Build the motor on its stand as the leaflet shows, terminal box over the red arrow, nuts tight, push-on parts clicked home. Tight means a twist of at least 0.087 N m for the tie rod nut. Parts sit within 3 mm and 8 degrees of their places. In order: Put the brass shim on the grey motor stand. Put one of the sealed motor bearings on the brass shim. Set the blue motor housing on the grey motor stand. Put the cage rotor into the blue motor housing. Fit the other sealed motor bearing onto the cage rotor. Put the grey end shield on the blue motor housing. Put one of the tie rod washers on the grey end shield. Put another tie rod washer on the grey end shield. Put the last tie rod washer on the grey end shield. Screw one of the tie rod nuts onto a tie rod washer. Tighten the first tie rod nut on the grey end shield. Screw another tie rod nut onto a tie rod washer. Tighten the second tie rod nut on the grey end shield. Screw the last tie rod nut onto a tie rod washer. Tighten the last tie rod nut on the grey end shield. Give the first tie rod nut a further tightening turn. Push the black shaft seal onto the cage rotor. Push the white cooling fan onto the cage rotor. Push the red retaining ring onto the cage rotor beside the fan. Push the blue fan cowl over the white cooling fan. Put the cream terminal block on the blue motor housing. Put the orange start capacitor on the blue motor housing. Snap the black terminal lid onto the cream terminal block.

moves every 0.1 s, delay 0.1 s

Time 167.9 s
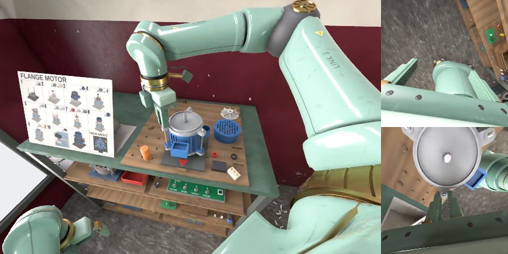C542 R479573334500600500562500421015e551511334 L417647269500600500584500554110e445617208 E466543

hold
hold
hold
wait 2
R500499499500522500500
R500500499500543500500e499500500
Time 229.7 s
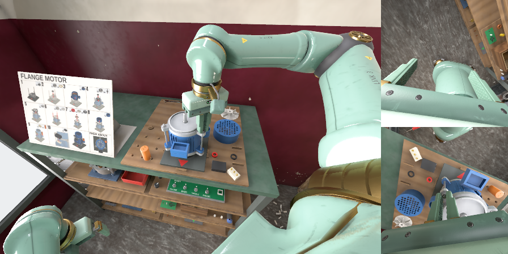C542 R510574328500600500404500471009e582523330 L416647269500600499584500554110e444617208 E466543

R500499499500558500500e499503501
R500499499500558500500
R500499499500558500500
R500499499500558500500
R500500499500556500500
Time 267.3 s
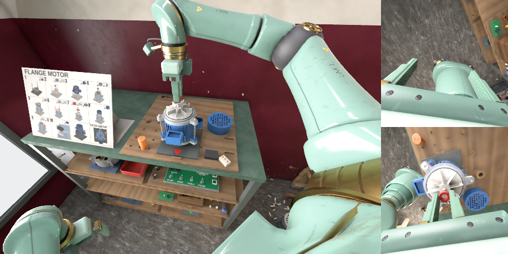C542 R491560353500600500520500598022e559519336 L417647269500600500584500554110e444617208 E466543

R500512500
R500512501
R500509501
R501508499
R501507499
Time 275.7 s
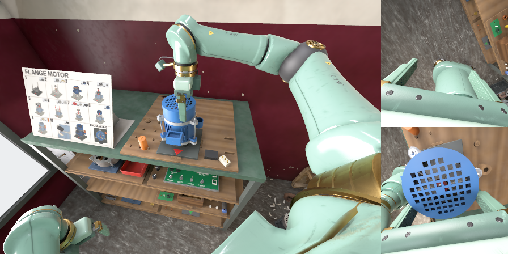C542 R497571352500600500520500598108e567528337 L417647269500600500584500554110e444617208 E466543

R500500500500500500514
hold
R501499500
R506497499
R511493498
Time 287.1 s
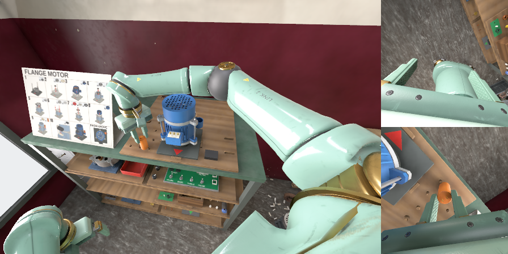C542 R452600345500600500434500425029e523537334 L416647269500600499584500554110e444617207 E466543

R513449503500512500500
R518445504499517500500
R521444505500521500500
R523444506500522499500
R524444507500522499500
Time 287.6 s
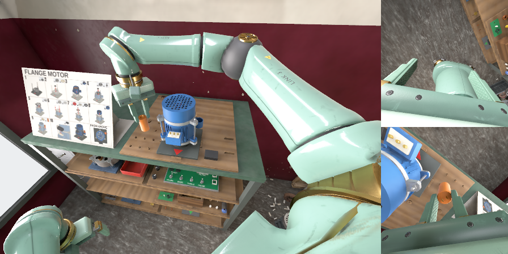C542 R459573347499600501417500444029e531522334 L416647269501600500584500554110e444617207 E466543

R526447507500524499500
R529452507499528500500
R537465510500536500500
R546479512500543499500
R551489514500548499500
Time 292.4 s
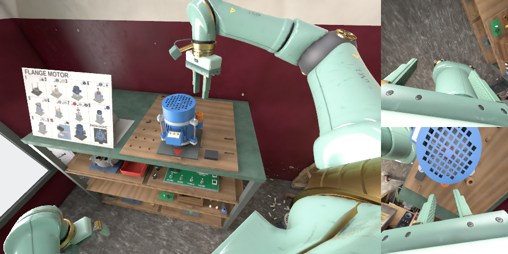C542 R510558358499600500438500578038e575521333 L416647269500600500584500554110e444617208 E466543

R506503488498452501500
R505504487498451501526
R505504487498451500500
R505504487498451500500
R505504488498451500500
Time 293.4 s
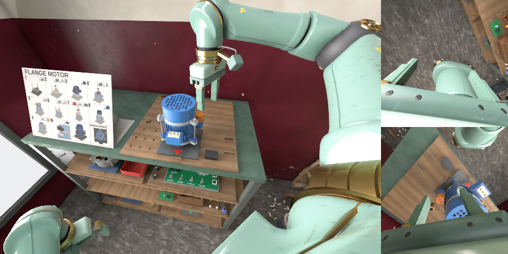C542 R515562345506600497442501418064e581518329 L416647269500600500584500554110e444617208 E466543

R505509488499451498500
R504509487500451499500
R505509487500452499500
R506511487500452498500
R505519488501451498500
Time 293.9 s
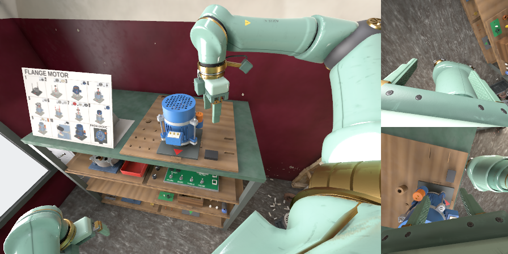C542 R518567338509599504532500405064e584517328 L416647269501600500584500554110e444617208 E466543

R505529488501452499500
R505541489500458499500
R504551491500464499500e507518501
R503553494500473500500e505519502
R503549497501481501500e503518502
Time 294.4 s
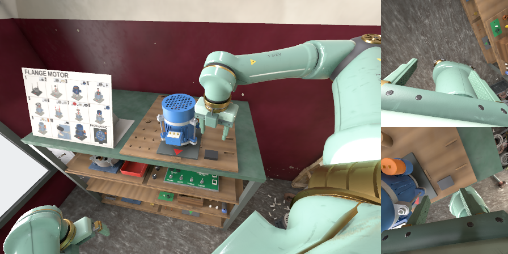C542 R520587332506599512593499462064e588524327 L416647269501600500584500554110e444617208 E466543

R502538500501490501500
R501524501500497500500
R500511501
R500503500
hold
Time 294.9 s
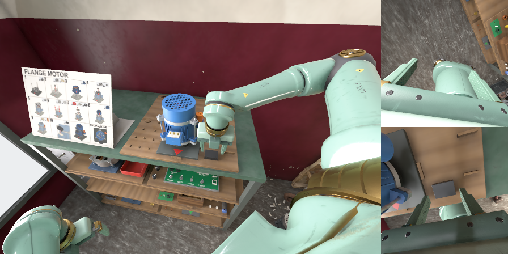C542 R521605332503599513598499480064e588530329 L417647269501600500584500554110e444617208 E466543

hold
R501510502
R501520503
R501519503500500501500
R500513502
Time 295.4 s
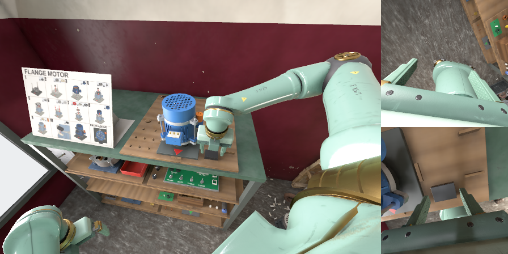C542 R521609332503599513598499480064e588532329 L417647269500600500584500554110e444617208 E466543

R501507500
R500502499500500500477
hold
R500499500
hold
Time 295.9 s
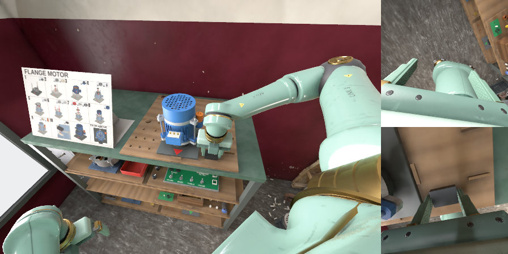C542 R521613333503599513598500480051e587534330 L417647269500600500584500554110e444617208 E466543

R501497500
R500485499
R499470497
R495456494
R489447493
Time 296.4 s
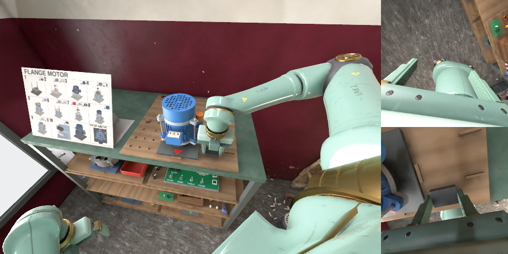C542 R521606332502599513598501480051e589532328 L417647269500600500584500554110e444617208 E466543

R476449494
R463455495
R454460496
R451465496e450472507
R453478496
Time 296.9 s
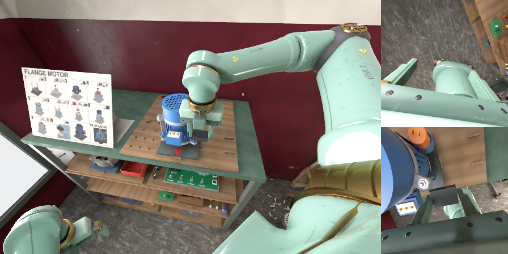C542 R506580330503599513598500480051e575518332 L417647269500600499584500554110e444617208 E466543

R457490498
R471498505
R486500511
R496500508
hold
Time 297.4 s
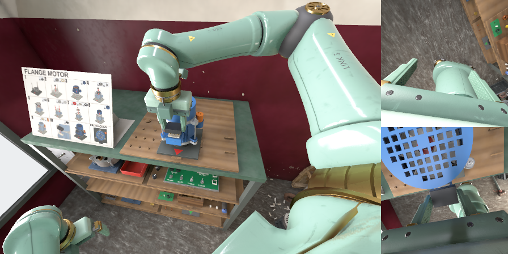C542 R487574332503599513598500480051e557512334 L417647269500600500584500554110e445617208 E466543

R500500500
hold
R500501500
R500507499
R499512499500499500500
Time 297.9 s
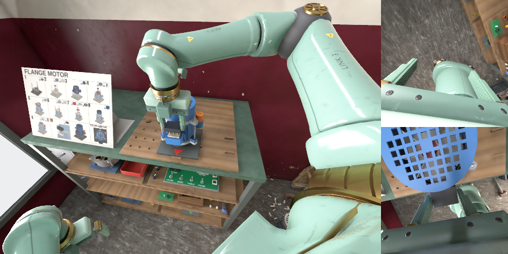C542 R487575332502599513598500480051e556512334 L417647269500600500584500554110e444617208 E466543

R499513500
R500511500
R501508499
R500506499
R500506499
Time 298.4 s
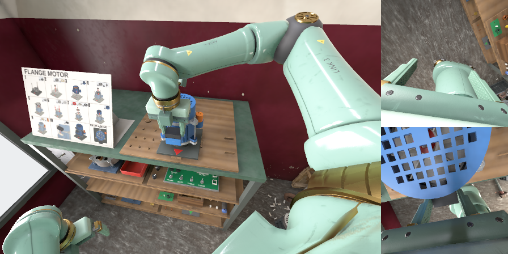C542 R487581332502599513598500481051e556515335 L417647269500600500584500554110e444617208 E466543

R500507500
hold
R500506500500500500500
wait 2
R500504500
R500502500500500500514
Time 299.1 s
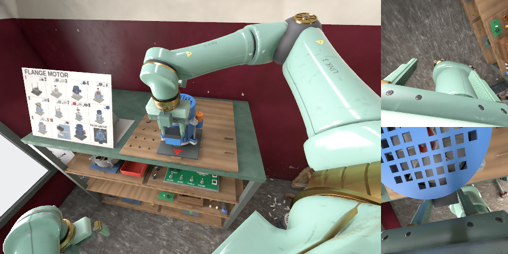C542 R486581332502599514598500480051e555516335 L416647269500600500584500554110e444617208 E466543

R500501500500500500509
R500498500
R500487499
R501476499
R502464501
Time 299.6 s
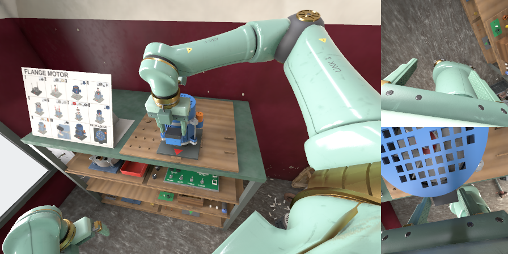C542 R487578332502599514598500481060e556515335 L417647269500600500584500554110e445617208 E466543

R506456504
R519461510
R533471517
R542481523
R544487525
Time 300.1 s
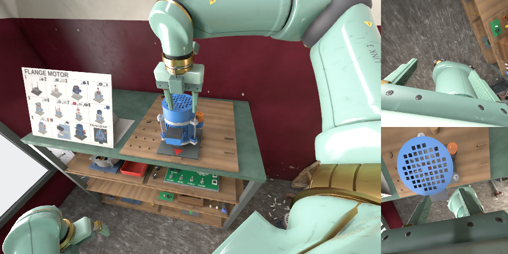C542 R497559338502599513598501481060e566506330 L417647269501600500584500554110e444617208 E466543

R535491519
R523494512
R511497506
hold
hold
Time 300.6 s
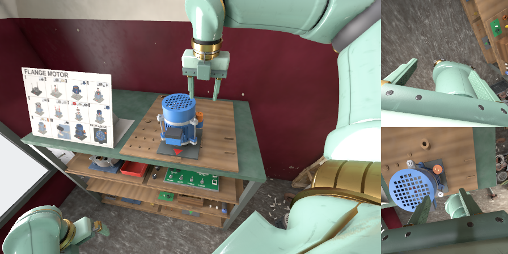C542 R511555345502599513598501481060e580508326 L417647269500600500584500554110e444617208 E466543

hold
hold
hold
hold
hold
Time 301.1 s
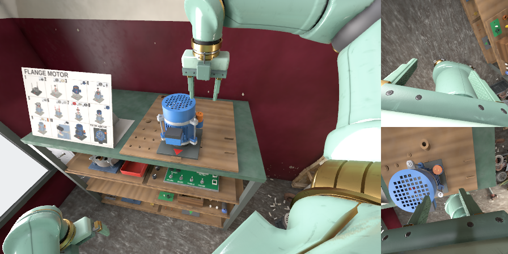C542 R511555345502599513598500481060e580508326 L417647269500600500584500554110e444617208 E466543

hold
hold
hold
hold
hold
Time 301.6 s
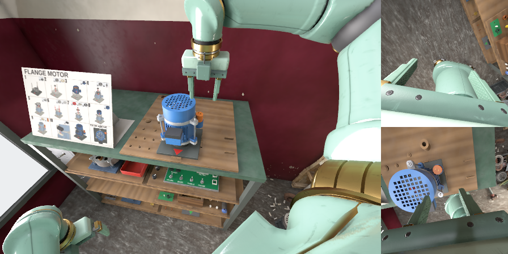C542 R511555345502599513598500481060e580508326 L417647269500600500584500554110e444617208 E466543

done
